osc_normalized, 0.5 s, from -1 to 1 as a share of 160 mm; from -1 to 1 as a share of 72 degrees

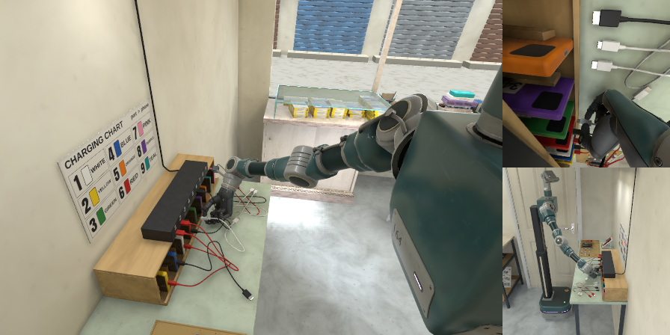R 523 -418 49, 53 84 -13, -19 -3 -98, 2, tips 17 34 107, 18 57 109, 6 45 65, -10 43 58, -21 41 52. Base. Camera 291 280 731, 9 -84 -54, -99 -12 3

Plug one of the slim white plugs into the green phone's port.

[0.025, -0.028, -0.012, -0.001, 0.001, 0.002, 1.00, 0.001, 0.006, 0.001, -0.001, -0.010, 0.000, 0.000, -0.001, -0.015, 0.001, 0.006, -0.013, -0.003, 0.000, -0.007, 0.000, 0.000, 0.000]
